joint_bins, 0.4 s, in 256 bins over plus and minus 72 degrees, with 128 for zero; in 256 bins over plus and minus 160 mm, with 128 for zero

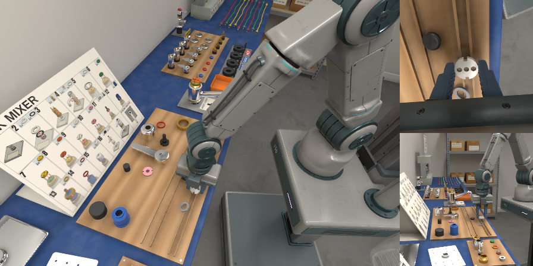R joints -19 28 -4 123 4 30 120, 462 111 34, 0 0 -100, -95 31 0, 32. Torso joints 530. Camera 499 431 641, -6 -66 -75, -100 -1 9

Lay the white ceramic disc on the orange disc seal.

142 115 125 129 127 140 112 59 128
